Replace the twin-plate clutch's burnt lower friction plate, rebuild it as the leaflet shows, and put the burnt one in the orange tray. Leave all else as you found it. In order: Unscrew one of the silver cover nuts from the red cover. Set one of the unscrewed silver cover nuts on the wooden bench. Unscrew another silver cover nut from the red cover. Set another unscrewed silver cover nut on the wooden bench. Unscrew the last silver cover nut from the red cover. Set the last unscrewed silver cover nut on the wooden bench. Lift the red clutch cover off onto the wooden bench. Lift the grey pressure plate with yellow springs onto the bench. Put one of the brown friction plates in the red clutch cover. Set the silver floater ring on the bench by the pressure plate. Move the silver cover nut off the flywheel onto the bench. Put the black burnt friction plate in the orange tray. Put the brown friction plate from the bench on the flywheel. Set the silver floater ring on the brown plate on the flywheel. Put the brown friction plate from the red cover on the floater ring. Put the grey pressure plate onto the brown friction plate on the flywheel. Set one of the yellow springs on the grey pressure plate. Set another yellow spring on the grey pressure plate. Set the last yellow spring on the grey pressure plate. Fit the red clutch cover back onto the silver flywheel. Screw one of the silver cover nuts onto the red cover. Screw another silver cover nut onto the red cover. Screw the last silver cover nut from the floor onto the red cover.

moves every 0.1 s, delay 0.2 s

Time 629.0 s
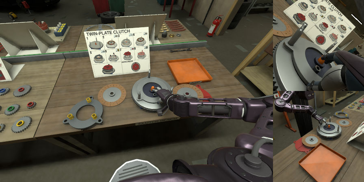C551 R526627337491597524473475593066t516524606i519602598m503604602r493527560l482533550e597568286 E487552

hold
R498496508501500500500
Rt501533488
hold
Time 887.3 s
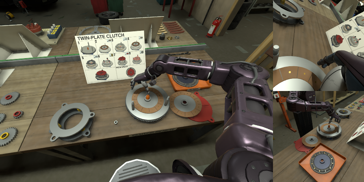C551 R501615346502599486412509546081t513489603i520587605m505589606r491534551l482533547e578558309 E487552

hold
R500499499
Rr500500501l501500501
R492492497
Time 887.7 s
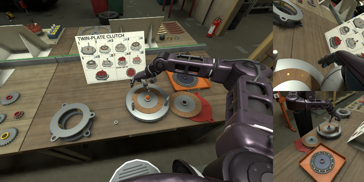C551 R501613346502599486412509546081t513489603i520589604m505589606r491535554l482533549e578557309 E487552

R480480492r500500501l500500501
R467476486502502499500r500499501
R458484482503505499500
R453493479504507498500
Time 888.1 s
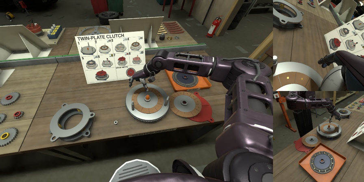C551 R497608345502599486412508546081t513489603i520589604m505589606r491535555l482533550e574555311 E487552

R452498477503507498500
R452499476503506499500e460499516
R451499475503506499500e455499515
R451500476503506499500e451500513
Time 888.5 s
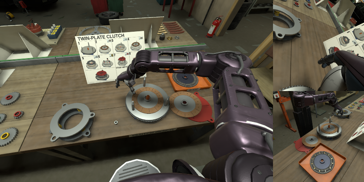C551 R481606338504599490416509553081t513489603i520589604m505589606r491534556l482533550e564555317 E487552

R452502478502506498500e449504509
R452505479501506498500e447507505
R452508479500505499500e445507501
R453513478500505499500e447506498
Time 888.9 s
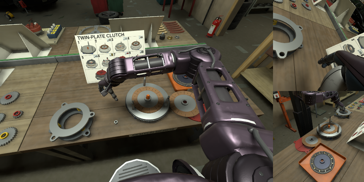C551 R458606328506600493422509562081t513489603i520589604m505589606r491534556l482533550e539556323 E487552

R453512479500505498500e445497495
R453511479500505498500e446497491
R454510478500505499500
R454511477500505499500
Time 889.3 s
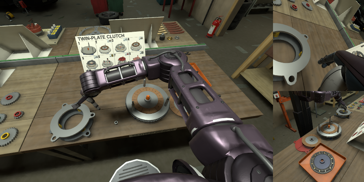C551 R439611320508599492427511567081t513489603i520589604m505589606r491534556l482533550e516556321 E487552

R453512477500505499500
R461514480500504499500
R477516488
R490517495e491516491
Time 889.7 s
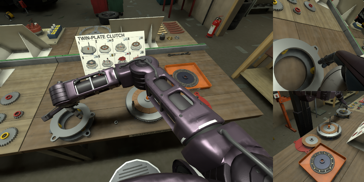C551 R423615312509599491431513572081t513489603i520589604m505589606r491534556l482533550e500559315 E487552

R495517498e495518493
R496513499
R497507499500500500500
hold
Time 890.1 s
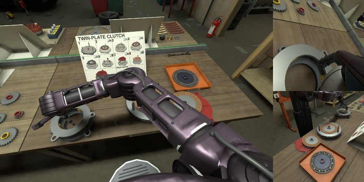C551 R416622309510599490433514573081t513489603i520589604m505589606r491534556l482533550e493565310 E487552

hold
hold
hold
hold
R501500500
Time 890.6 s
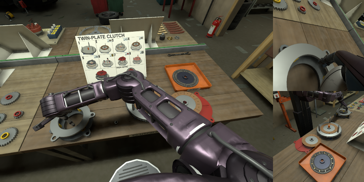C551 R415624309510599490433514573081t513489603i520589604m505589606r491534556l482533550e493567309 E487552

hold
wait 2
Rt500513502i499511495m498512498r500498505l501499505
Rt500514502r500502510l500502508
Rr499503510l499502509
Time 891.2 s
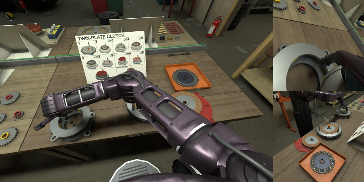C551 R415624310510599490433514573081t513489603i520589604m505589606r491534556l482533550e493567309 E487552

Rt500504499r499504511l498503509
Rm500500499r499506510l498504509
Rr500507510l499506508
Rr500508510l500507508
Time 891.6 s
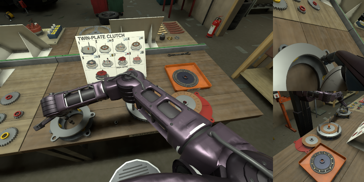C551 R415624310510599490433514573081t513503605i519599600m503601604r491536569l481535562e493567309 E487552

Rr500510509l500508507
Rr500511508l499509507
Rr500512507l499510506
Rr500513506l499511505
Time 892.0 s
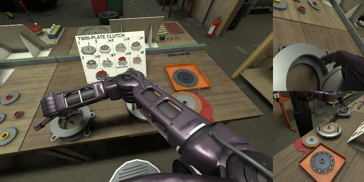C551 R415624310510599490433514573081t513503604i519600599m503601603r490547582l480544572e493567309 E487552

Rr499513505l498512504
Rr499510504l498512503
R500501499r500507504l498513502
R499502500500500499500r500505504l498513501
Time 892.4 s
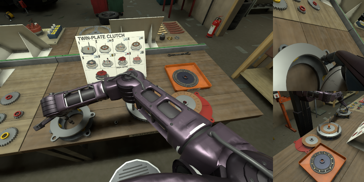C551 R415624310510599490433514573081t513503604i519600599m503601603r490561589l479556578e493567309 E487552

R499504500500500498500r500504503l497513499
R499505499r500504503l497512499
R500504499r500505503l498509499e501508498
R501502500r500505503l499507500
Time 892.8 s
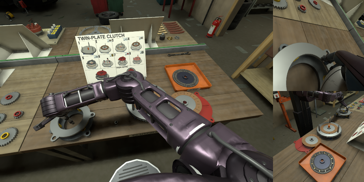C551 R415625310511599490433515573081t513503604i519600599m503601603r490570594l476572580e492567309 E487552

Rr500505502l499506500
Rr500505502l499505500
Rr500505502l499505499
Rr500501503l504496505
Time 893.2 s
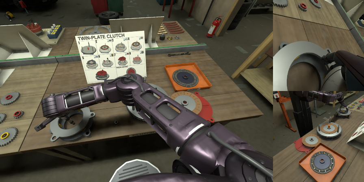C551 R415626310512599490433515573081t513503604i519600599m503601603r490578599l473585580e492569308 E487552

Rr500506501l503496505
Rr500507501l500502501
Rr499508500l495512494
Rr499507500l495512493
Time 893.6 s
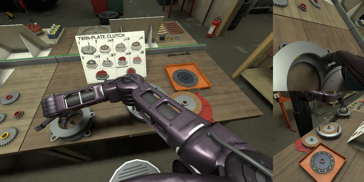C551 R415626310512599490433515573081t513503604i519600599m503601603r490584601l475584584e493569308 E487552

Rr499507499l496509494
Rr500507499l498506496
hold
Rl499504497
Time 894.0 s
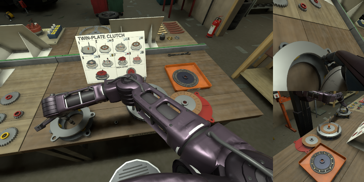C551 R415626310512599490433515573081t513503604i519600599m503601603r489593601l470597576e493569308 E487552

Rl499504497
Rl499503497
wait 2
R500503499
R499506499
R499507499
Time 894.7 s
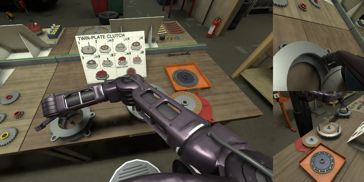C551 R415626310512599490433515573081t513503604i519600599m503601603r489596600l468603571e493569308 E487552

R500507499e501509497
R501506499e502511497
R501506499e502510497
R500505499e501507498
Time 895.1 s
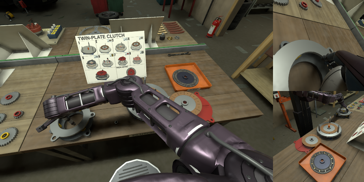C551 R415629310512599490433515573081t513503604i519600599m503601603r489596600l468603571e492571307 E487552

R500504499
R500503499
R500503499m501502500
R500501499m501503500
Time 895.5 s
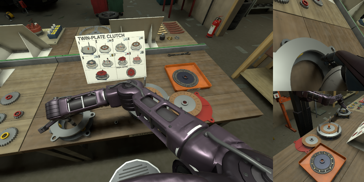C551 R415631310511599490433515573081t513503604i519600599m503600603r489596600l468603571e493574307 E487552

Rm501504500
Rm501503499
Rm500501499
Rm499499498
hold
R499501500501500501500m498499498
R499502500502500502500
